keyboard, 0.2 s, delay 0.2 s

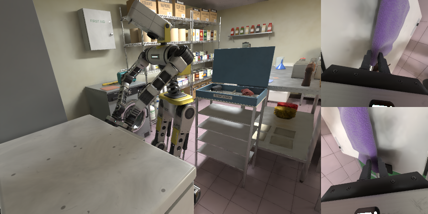R -449 575 1073, -49 70 -52, -48 -71 -51, 19. L -323 577 955, -48 70 -52, 48 71 51, 20. Base. Camera 1266, -2 34 94, 100 6 0

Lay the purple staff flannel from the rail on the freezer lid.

R> d1 r1 w1 x5 L> d1 r2 w1 x5
